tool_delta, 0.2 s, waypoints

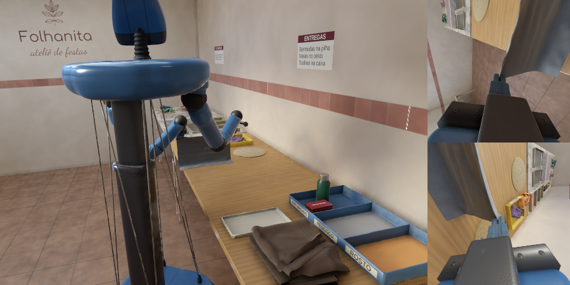R 83 514 2027, -21 65 73, -18 -76 62, 2. L -255 514 1934, -21 64 74, 17 77 -62, 2. Base. Camera 720, -1 28 96, 100 4 0

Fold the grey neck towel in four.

R500497519501500500498 L500503519499500499498 B500500500
